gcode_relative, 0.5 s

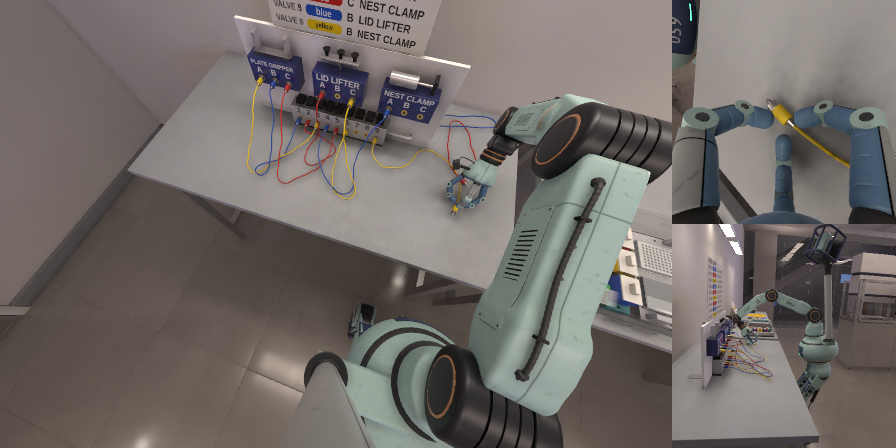R 453 -40 18, -61 13 -78, 76 -18 -62, 24, tips 0 -20 132, 17 10 133, -18 10 133. Base. Head 18 68. Camera 26 228 661, 35 12 -93, 31 -95 0

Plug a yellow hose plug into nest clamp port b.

G91 G1 X-1.3 Y0.0 Z-5.0 A-0.5 B-0.1 C0.5 S23.9
